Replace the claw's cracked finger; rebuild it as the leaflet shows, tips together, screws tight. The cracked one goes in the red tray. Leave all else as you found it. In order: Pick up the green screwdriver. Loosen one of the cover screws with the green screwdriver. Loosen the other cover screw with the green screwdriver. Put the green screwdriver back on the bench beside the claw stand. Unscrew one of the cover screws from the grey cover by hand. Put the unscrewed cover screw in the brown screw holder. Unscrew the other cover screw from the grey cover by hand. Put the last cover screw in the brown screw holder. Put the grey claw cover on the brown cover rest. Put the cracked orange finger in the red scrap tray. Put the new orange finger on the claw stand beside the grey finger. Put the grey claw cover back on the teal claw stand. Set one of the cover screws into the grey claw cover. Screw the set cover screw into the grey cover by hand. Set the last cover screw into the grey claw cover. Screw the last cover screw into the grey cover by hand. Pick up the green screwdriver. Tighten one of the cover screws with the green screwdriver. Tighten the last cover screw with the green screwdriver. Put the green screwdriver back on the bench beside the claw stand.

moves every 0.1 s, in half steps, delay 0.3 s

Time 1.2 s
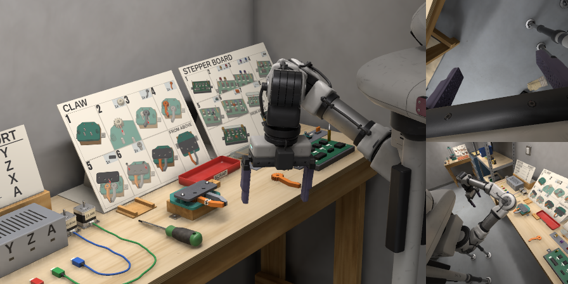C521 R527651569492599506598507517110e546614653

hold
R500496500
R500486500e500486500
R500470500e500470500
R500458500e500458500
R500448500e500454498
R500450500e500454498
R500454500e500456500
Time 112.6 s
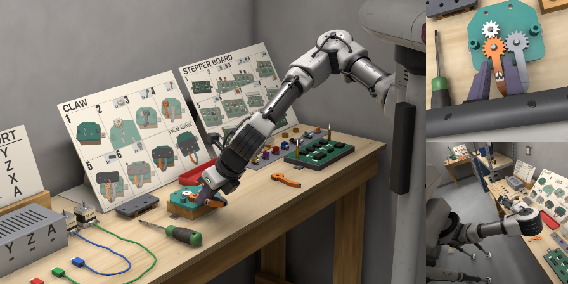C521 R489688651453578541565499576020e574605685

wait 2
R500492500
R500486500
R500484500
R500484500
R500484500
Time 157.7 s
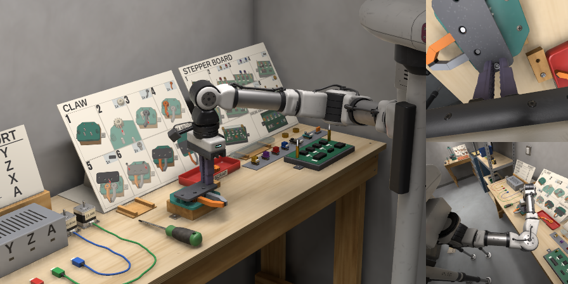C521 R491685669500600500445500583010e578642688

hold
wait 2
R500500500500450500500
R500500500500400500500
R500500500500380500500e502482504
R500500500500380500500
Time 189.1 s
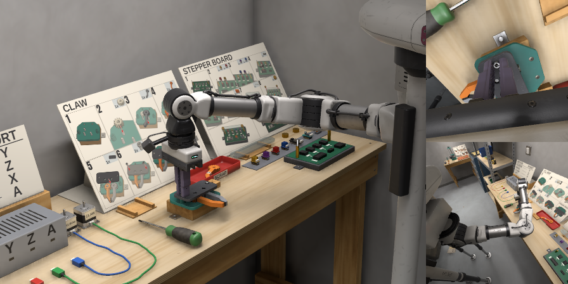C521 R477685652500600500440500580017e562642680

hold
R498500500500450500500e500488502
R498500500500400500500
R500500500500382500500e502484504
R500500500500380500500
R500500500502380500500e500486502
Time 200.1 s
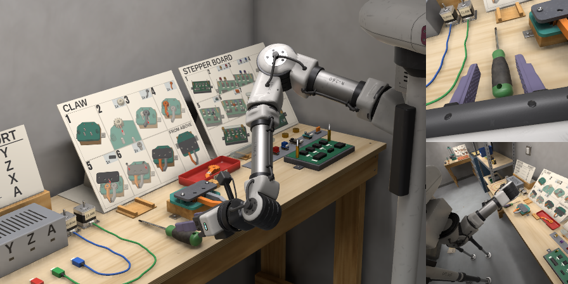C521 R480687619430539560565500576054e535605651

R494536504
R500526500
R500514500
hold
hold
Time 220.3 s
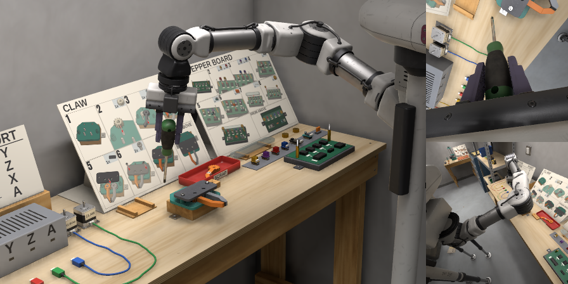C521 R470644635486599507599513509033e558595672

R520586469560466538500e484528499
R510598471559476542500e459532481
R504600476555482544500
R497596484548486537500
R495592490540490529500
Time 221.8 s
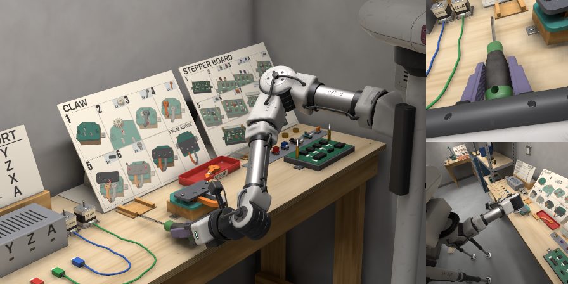C521 R475694623430539560565500576033e538620659

R502510500500500500517
R502506500
R500502500
hold
hold
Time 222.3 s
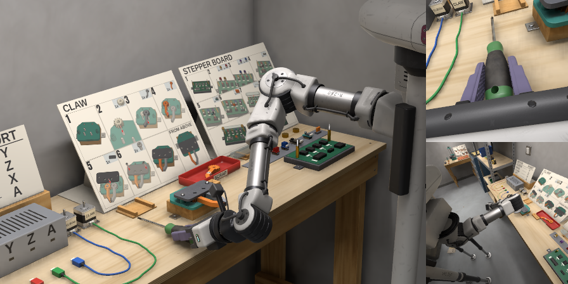C521 R476696623430539559564500576033e538621659

R500500500
hold
hold
R500480500e502482500
R500456500e508464507
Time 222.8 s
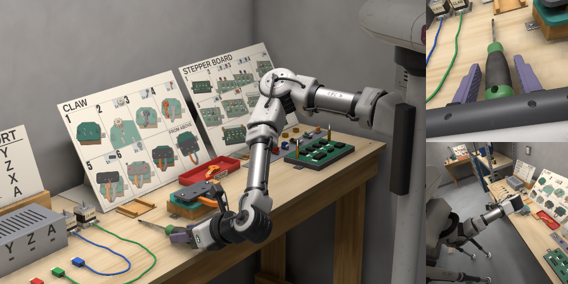C521 R476697623430539559564500576050e538622659

R504434502496500496500e519448515
R508420505493500491500e530436524
R514410505485500483500e550424537
R522404507478498472500
R535404510474492466500e590442562
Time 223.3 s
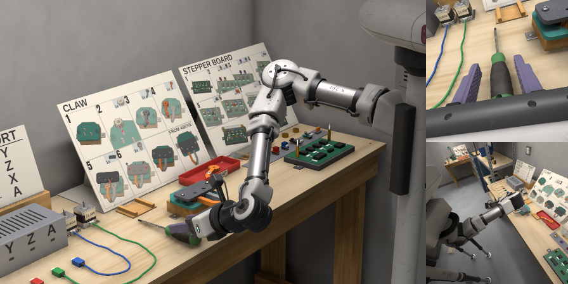C521 R476688623430540559564500576050e540615660

R545408513474486464500e601468571
R551424517478476466500e607492571
R551440519482470471540e604518569
R543458517487472479540e583524552
R529474512491480487540
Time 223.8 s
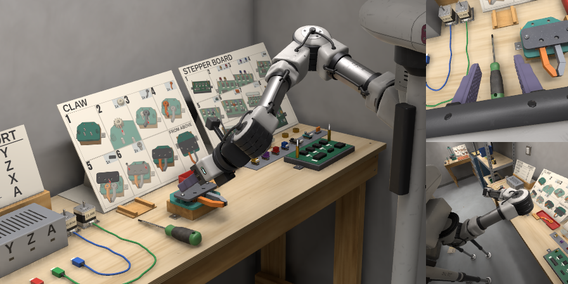C521 R482666625439563548562500579050e560599675

R514490505496490496540
R504498502498496498540
hold
hold
hold
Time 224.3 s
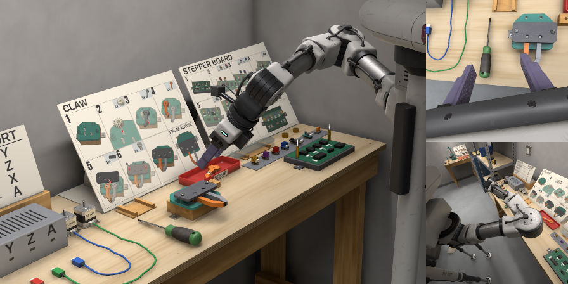C521 R493653629445580526543500590074e579601686

hold
hold
hold
hold
hold
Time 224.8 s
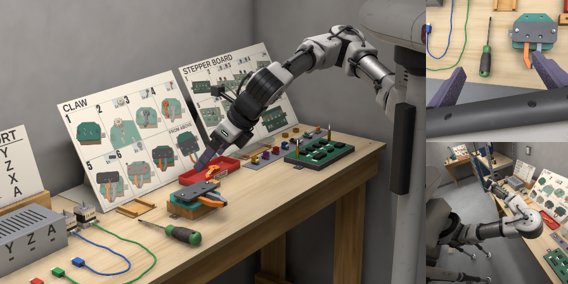C521 R493653629446580525542500591100e579602686

hold
hold
hold
hold
hold
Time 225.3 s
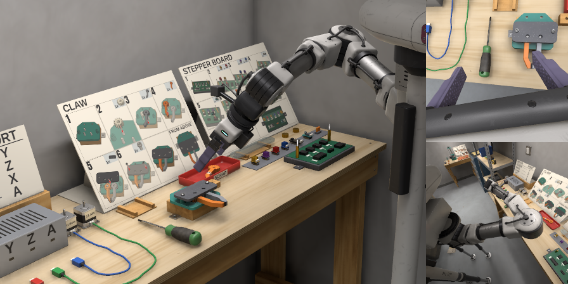C521 R493653629446580525542500591100e579602686

done
